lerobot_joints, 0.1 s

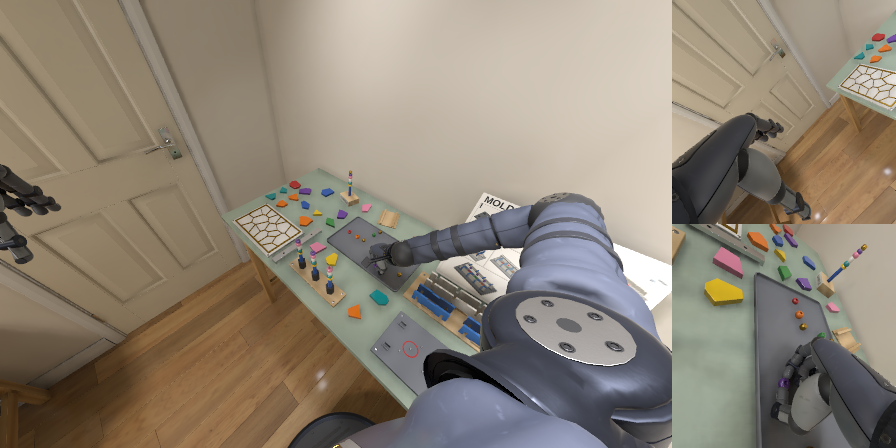R joints 66 74 -111 105 17 -40 94, 458 -412 1, -1 -1 -100, 96 -26 -1, 5, tips 17 31 106, 18 59 108, 6 43 74, -10 41 65, -21 39 59. L joints 76 37 -35 106 55 -115 42, 549 217 439, 0 0 -100, -100 0 0, 96, tips 15 12 123, 21 -106 124, 4 -106 125, -13 -107 122, -28 -104 102. Torso joints 753. Base. Head -31 44. Camera 121 -42 669, 62 -37 -69, -51 -86 0
{"right_j1.pos": 65.7, "right_j2.pos": 73.8, "right_j3.pos": -111.1, "right_j4.pos": 105.3, "right_j5.pos": 16.5, "right_j6.pos": -40.2, "right_j7.pos": 93.5, "right_grip.pos": 5, "right_thumb_x.pos": 17.3, "right_thumb_y.pos": 31.4, "right_thumb_z.pos": 106.3, "right_index_x.pos": 18.4, "right_index_y.pos": 59.0, "right_index_z.pos": 108.0, "right_middle_x.pos": 6.1, "right_middle_y.pos": 43.5, "right_middle_z.pos": 74.0, "right_ring_x.pos": -10.1, "right_ring_y.pos": 40.7, "right_ring_z.pos": 65.4, "right_little_x.pos": -21.5, "right_little_y.pos": 38.9, "right_little_z.pos": 59.2, "left_j1.pos": 76.3, "left_j2.pos": 36.5, "left_j3.pos": -35.1, "left_j4.pos": 106.4, "left_j5.pos": 54.7, "left_j6.pos": -114.8, "left_j7.pos": 42.4, "left_grip.pos": 100, "left_thumb_x.pos": 15.1, "left_thumb_y.pos": 12.0, "left_thumb_z.pos": 123.1, "left_index_x.pos": 21.1, "left_index_y.pos": -105.7, "left_index_z.pos": 124.2, "left_middle_x.pos": 4.0, "left_middle_y.pos": -106.2, "left_middle_z.pos": 125.3, "left_ring_x.pos": -12.6, "left_ring_y.pos": -106.9, "left_ring_z.pos": 121.5, "left_little_x.pos": -28.1, "left_little_y.pos": -104.4, "left_little_z.pos": 102.2, "t1.pos": 752.8, "forward.pos": 0.0, "left.pos": 0.0, "turn_left.pos": 0.0, "pan.pos": -30.8, "tilt.pos": 43.5}

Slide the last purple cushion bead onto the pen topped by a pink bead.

{"right_j1.pos": 65.6, "right_j2.pos": 73.8, "right_j3.pos": -111.1, "right_j4.pos": 105.3, "right_j5.pos": 16.5, "right_j6.pos": -40.2, "right_j7.pos": 93.6, "right_grip.pos": 1, "right_thumb_x.pos": 17.5, "right_thumb_y.pos": 34.1, "right_thumb_z.pos": 104.8, "right_index_x.pos": 19.0, "right_index_y.pos": 55.9, "right_index_z.pos": 106.5, "right_middle_x.pos": 6.1, "right_middle_y.pos": 43.4, "right_middle_z.pos": 71.1, "right_ring_x.pos": -10.1, "right_ring_y.pos": 40.7, "right_ring_z.pos": 63.0, "right_little_x.pos": -21.0, "right_little_y.pos": 38.9, "right_little_z.pos": 56.7, "left_j1.pos": 76.3, "left_j2.pos": 36.6, "left_j3.pos": -35.1, "left_j4.pos": 106.4, "left_j5.pos": 54.8, "left_j6.pos": -114.8, "left_j7.pos": 42.4, "left_grip.pos": 100, "left_thumb_x.pos": 15.1, "left_thumb_y.pos": 12.0, "left_thumb_z.pos": 123.1, "left_index_x.pos": 21.1, "left_index_y.pos": -105.7, "left_index_z.pos": 124.2, "left_middle_x.pos": 4.0, "left_middle_y.pos": -106.2, "left_middle_z.pos": 125.3, "left_ring_x.pos": -12.6, "left_ring_y.pos": -106.9, "left_ring_z.pos": 121.5, "left_little_x.pos": -28.1, "left_little_y.pos": -104.4, "left_little_z.pos": 102.2, "t1.pos": 752.8, "forward.pos": 0.0, "left.pos": 0.0, "turn_left.pos": 0.0, "pan.pos": -30.7, "tilt.pos": 43.6}
